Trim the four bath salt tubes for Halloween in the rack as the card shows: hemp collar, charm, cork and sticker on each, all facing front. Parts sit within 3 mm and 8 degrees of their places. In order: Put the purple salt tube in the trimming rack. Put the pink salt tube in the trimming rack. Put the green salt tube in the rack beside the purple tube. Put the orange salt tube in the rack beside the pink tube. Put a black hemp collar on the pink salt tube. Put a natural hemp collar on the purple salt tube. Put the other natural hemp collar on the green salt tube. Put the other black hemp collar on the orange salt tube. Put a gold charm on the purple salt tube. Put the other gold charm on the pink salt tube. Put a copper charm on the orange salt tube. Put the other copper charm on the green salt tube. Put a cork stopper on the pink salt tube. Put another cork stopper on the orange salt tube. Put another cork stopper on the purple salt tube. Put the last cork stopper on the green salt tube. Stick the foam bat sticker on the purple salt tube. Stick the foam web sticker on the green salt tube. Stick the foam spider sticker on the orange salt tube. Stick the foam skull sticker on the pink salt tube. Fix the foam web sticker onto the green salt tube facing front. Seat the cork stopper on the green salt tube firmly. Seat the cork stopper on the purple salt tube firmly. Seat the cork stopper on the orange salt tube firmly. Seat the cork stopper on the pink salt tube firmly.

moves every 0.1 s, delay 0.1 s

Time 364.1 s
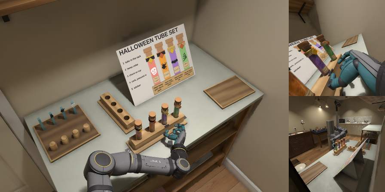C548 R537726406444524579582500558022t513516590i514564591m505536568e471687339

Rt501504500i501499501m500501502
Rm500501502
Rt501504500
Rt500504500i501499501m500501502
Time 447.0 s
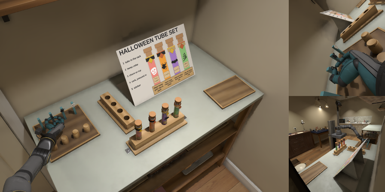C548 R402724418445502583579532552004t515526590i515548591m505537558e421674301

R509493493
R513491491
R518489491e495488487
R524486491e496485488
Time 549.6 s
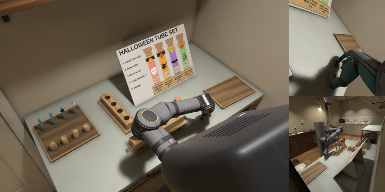C548 R583739433497600496563505578026t513516590i513573600m505537558e509670369

R500501501t500499501
Rt501496507i500503503m500500501
R501501502t501488513i500508505m500500503
R502501502t498481513i500510505m500500505
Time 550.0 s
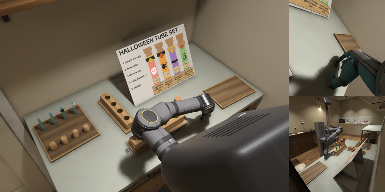C548 R583740434497600496563505578029t514514594i513575601m505537558e509670369

R502500502t499484508i500506503
R502501502t500490503i500505501
Rt500496500
R501500501
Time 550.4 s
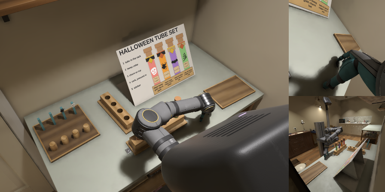C548 R583739434497600496563505578052t513496605i512584605m505536562e510670370

Ri501500500
hold
Rt500499500i501499500
hold
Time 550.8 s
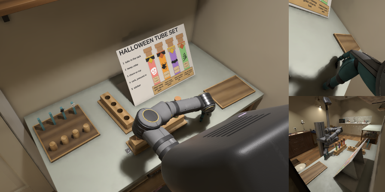C548 R584739434497600496563505578054t513495605i513585605m505537563e510670370

hold
hold
Ri500499501
hold
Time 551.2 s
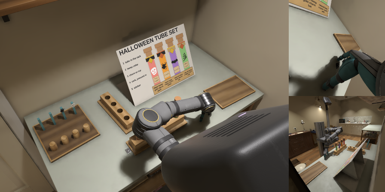C548 R584739434497600496563505578054t513494605i513585605m505537563e510670370

R500500501
R501499502
R501497502i499499500
R501495502
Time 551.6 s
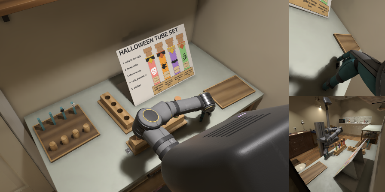C548 R584739435497600496563505578054t513494605i513584606m505537563e510670370

R501491501
R501489501i500501500
hold
R500494500
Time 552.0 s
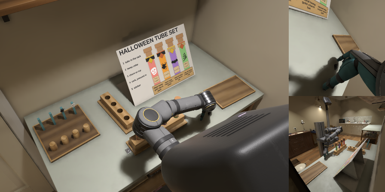C548 R584737435497600496562505578054t513494605i512584605m505537563e510669370

hold
R500499500
hold
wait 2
R501500502500495500500t500502500i500499500
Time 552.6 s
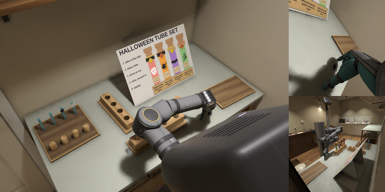C548 R584736435497600496563505578054t513494605i513584605m505537563e510668370

R502499503500489500500t500505497i500493495
R503499504501482500500t500509493i500490490e510497507
R504499504501477500500t500511488i500489487e512498509
R504500504502474500500t500511488i501491489e514500510
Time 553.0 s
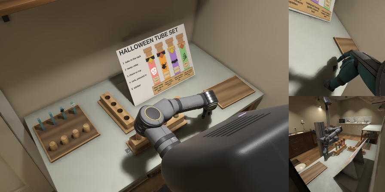C548 R584736436497600496553505584041t513502601i513574600m505537563e512667371

R505500504502473500500t500511491i501490494
R505500505502473500500t500511496i501490498
R505499505502473500500t501509498i501495499
R505499505502473500500t501504499i501495500
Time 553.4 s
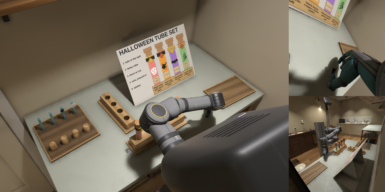C548 R586736437499600497528503596022t513515591i514563591m505537563e516667374

R506498504501473500500i500497500e523503513
R505499504501473500500e524504513
R505499504501473500500t500501500i500498500e524505512
R505500505502473500500i500499500e526505512
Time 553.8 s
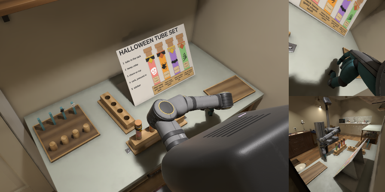C548 R587736438500600498500502600018t514518590i514559591m505537563e523668378

R505500504502473500500t500504500i501495499m500500499
R504500503502473500500t500501500i500500501m500500499
R503501502501473501500t500504499i500497499
R502501502501473501500t500501500i500502500m500500501
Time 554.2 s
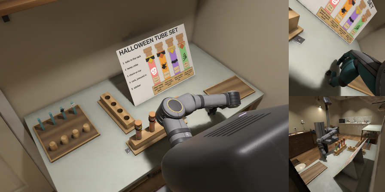C548 R589736440500600499476501597014t514520590i515556591m505537562e530669381

R502502502501473501500m500500501
R502501501501473501500t500499501
R501501500501473501500e526510506
R501501500501473501500
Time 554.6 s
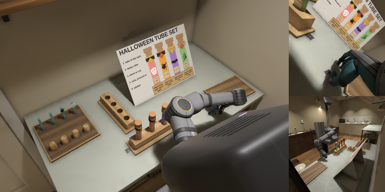C548 R589736440500600500450500586013t514521590i515558591m505537563e538670384

R500501499501473501500
R500501500501473502500
R500501499501473502500
R500502500501473502500
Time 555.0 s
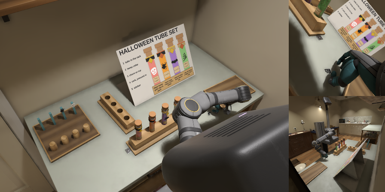C548 R589737440498600501425498566014t514521591i515558591m505537563e546673385

R500502500501473501500
R500502500501473501500
R500502500501473501500
R500502500501475501500
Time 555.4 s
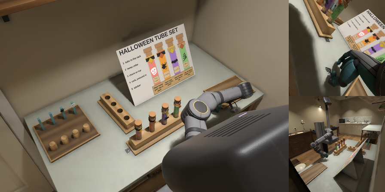C548 R589737440497600501409496542014t514521591i515558591m505537563e554676385

R500502500501477501500
R501506500500482501500
R501509500500488501500
hold
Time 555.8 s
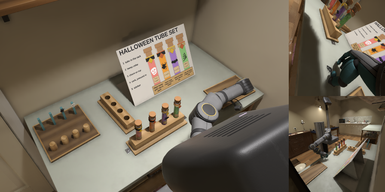C548 R589738440495600501403495522014t514521591i515558591m505537563e562679385

R500506500500497500500
hold
hold
hold
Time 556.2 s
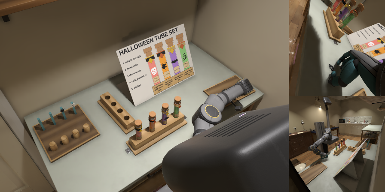C548 R590740440495600500401495516014t514521591i515558591m505537563e565680384

hold
R499501499
R498503499
R498504499
R498505499
hold
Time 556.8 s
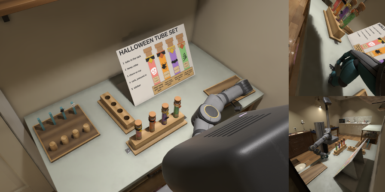C548 R589741440495600500401495516014t514521591i515558591m505537563e564681384

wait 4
R500500500
hold
R500501500
hold
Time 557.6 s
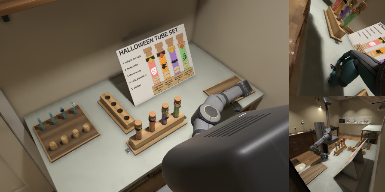C548 R589742440495600500401495516014t514521591i515558591m505537563e564681384

R499501500
R499501500
R499501500
hold
R500501500
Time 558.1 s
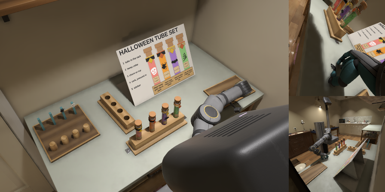C548 R589743440495600500401495516014t514521591i515558591m505537563e564681384

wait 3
Rt500505500i500496501
hold
Ri500495500
Ri501495500
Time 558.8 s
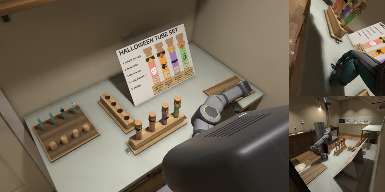C548 R589743440495600500401495516009t514524591i515555592m505537563e564681384

Ri501495500
Rt501501500i501495500
Rt500502500i500495500
Rt500503500i500495500
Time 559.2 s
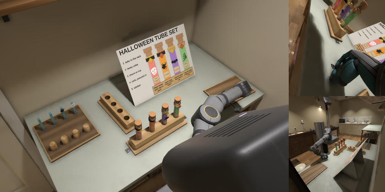C548 R589743440495600500401495516004t514526591i516550592m505537563e564681384

Rt500499500i500498500
Rt500500499i500499499m500500499
R500501501m500500498
Rt500500499
Rm500500498
hold
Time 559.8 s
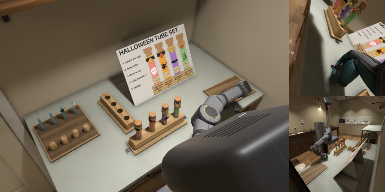C548 R589743440495600500401495516004t514526590i515548592m505537561e564682384

R500501500
hold
hold
R500500500
hold
hold
R500501500
hold
hold
R500500500
hold
hold
R500501500
hold
hold
R500500500
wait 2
R499500500
R499499500
R499498500m500500499
R500496500
R500495500t500501500i500498500
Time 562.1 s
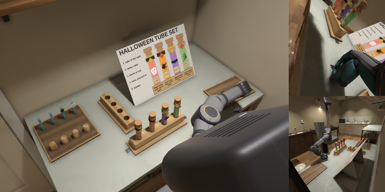C548 R589743440495600500401495516004t514526590i515548591m505537560e564681384

R500494500
R500493500t500502500
R499493500t500505500i500496500m500500503
R500501500t500505500
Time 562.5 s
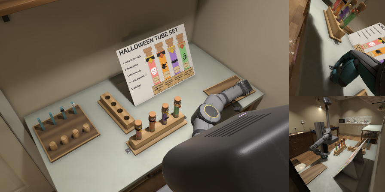C548 R589741440495600500401495516002t514527590i516546592m505537559e564681384

Rt500505501
R500504500t500504500
Rt500504500i500499500
Rt500504500
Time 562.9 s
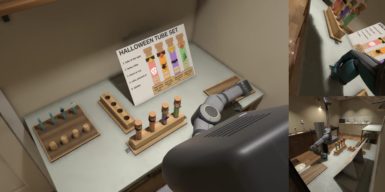C548 R589742440495600500401495516000t514533591i516543592m505536562e564681384

Rt500497500i499506500
Rt500491500i499511500
Rt500487500i499513499
hold
hold
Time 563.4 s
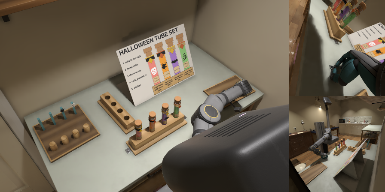C548 R589742440495600500401495516002t514529591i515550592m505537562e564681384

hold
R500499500
R500496499500498502500
R500495498501497503500
R500497499
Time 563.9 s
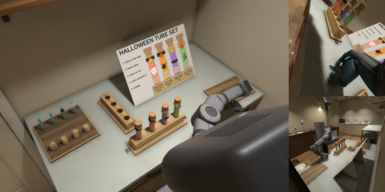C548 R589742440495600500401495516014t514521591i515557591m505537562e564681384

hold
R500501500500499501500
hold
hold
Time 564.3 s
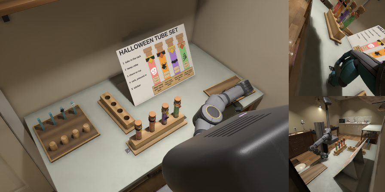C548 R589741440492600501401492513014t514521591i515557591m505537562e566681384

hold
hold
R499502500500496500500
R499503501500492500500
R499504501
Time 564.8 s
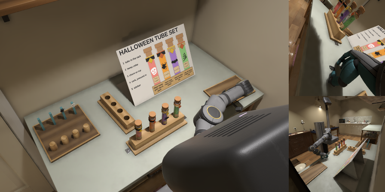C548 R589741440492600501401492513014t514521591i515557591m505537562e566681384

R500503501
R500502500
R500502500
hold
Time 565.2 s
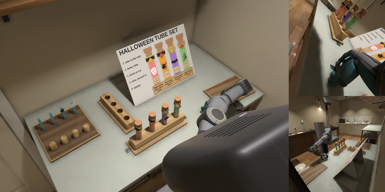C548 R589742440492600500401492506014t514521591i515557591m505537562e570683383

hold
hold
Rt500500499
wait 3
R500500500
R500501500
hold
R499501500
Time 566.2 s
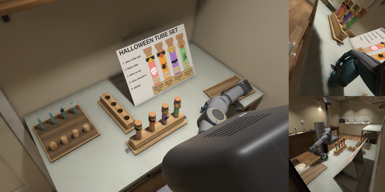C548 R589743440492600500401492506013t514521590i515557591m505537562e570683383

R499501500t500500501
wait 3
Rt500505500i500495500
hold
R499501500
R499500500i500495500
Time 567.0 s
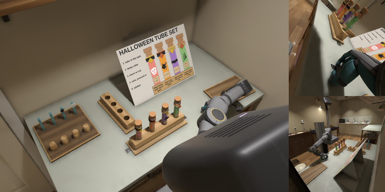C548 R589743440492600500400492506009t514524590i515554591m505537562e570683383

hold
Rt500501501i500495501
Rt501502500i501495500
Rt500502501i500497500
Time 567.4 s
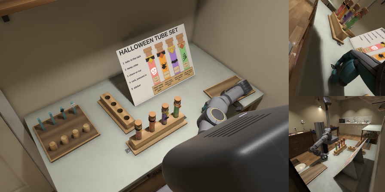C548 R589743440492600500400492506004t514526590i515550592m505537562e570683383

Rt500500499i500498498
Rm500500498
hold
Ri500499499m500500497
hold
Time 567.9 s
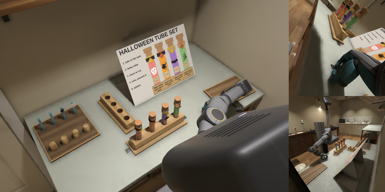C548 R589743440492600500401492506004t514526590i515549591m505537560e570683383

hold
Rt500501500i500498500m500500499
hold
hold
R500501500
hold
hold
R500500500
hold
hold
R500501500
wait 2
R500500500
R500500499
R501500499
R501500500
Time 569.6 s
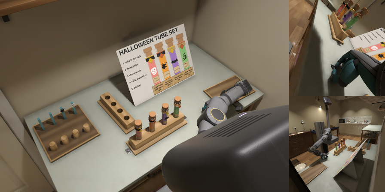C548 R589743440492600500401492506004t514526590i515548592m506537558e570683383

hold
R500500500
hold
hold
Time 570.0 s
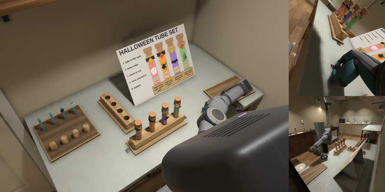C548 R589743440492600500401492506004t514526590i515549592m506537558e570683383

R500499500
R500498500
hold
R500497500
R500496500t500502500i500498499
R500495500
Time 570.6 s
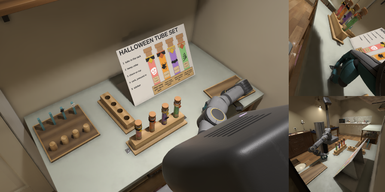C548 R589743440492600500401492506003t514527590i515547592m506537558e570683383

R500494500
R500494500i500497499
hold
hold
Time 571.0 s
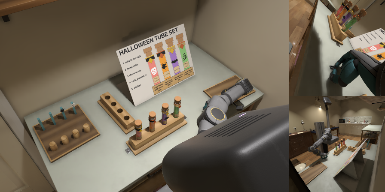C548 R589741440492600500401492506003t514527590i515547592m506537558e569682383

hold
hold
R499501500
R499503500
R499505500
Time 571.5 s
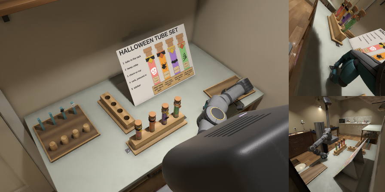C548 R589741440492600500401492506003t514527591i515547592m506537558e569682383

R499505501
R499505501
hold
hold
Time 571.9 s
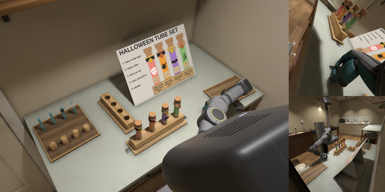C548 R589742440492600500401492506003t514527591i515547592m506537558e570683383

R499501500
hold
hold
hold
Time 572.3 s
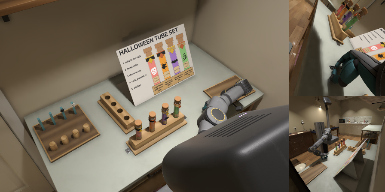C548 R589743440492600500401492506003t514526591i515547592m506537558e570683383

hold
hold
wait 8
Ri500499500
Rt500501500i500499500
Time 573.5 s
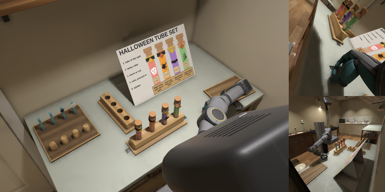C548 R589743440492600500401492506003t514526591i515547592m506537558e570683383

Rt500499500i500501500
Rt500498500i500502500
Rt500497500i500503500
R500500500t500496500i499505500
Rt500499500i499505500m500500502
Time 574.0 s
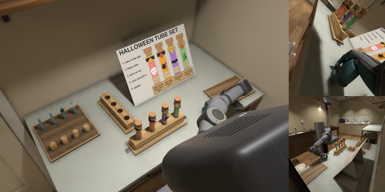C548 R589743440492600500401492506005t514525590i515548592m506537558e570683383

Rt500501500m500500503
hold
hold
Rm500500501
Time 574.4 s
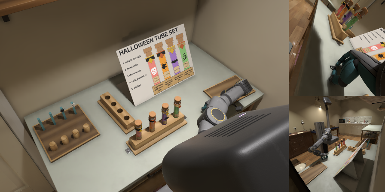C548 R589743440492600500401492506008t514524591i515553592m506536561e570683383

R499501500
Rm500500501
hold
Rt501501500
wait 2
R499499500
R499499500500499499500
R500499498500497499500
R501499497500494498500
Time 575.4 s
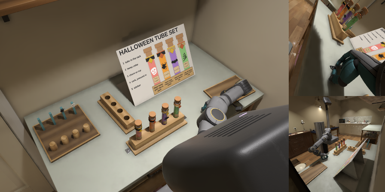C548 R589743440492600500400492506007t515525590i515553592m506536562e570683383

R501500497
hold
R500500499
hold
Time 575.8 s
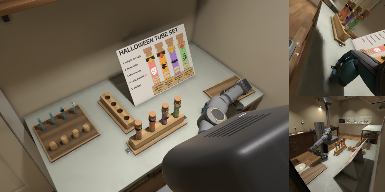C548 R589743439494600500400494501007t515526590i515553592m506536562e570683383

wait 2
Rt500502500i501497499
Rt500504500i501494500
hold
Rt499500500i500495500
Rt500499500i500499500
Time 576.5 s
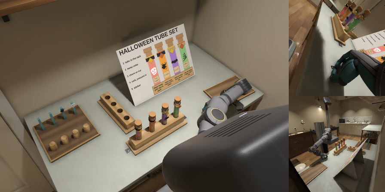C548 R589743439494600500400494501003t515527591i515549592m506536562e570683383

Rt500500499i500498499m500500499
Rm500500498
Rt500502499i500497499
Rm500500498
hold
hold
hold
Rm500500499
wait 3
R500499500
hold
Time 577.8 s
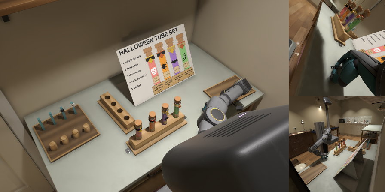C548 R589743439494600500400494501003t515527590i515548592m506536558e570683383

R500498500
R500498500t500502500i500498499
R500498499t500502500
R500497499t500504501i501496500m499500504
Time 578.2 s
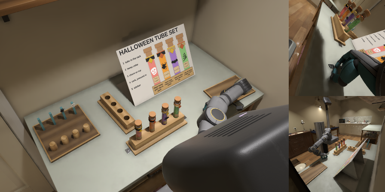C548 R589743439494600500400494501000t515529590i516546591m506536558e570683383

R500500500t500504500i500497500
Rt500504500
R499501501t500504500i500499500
Rt500504500
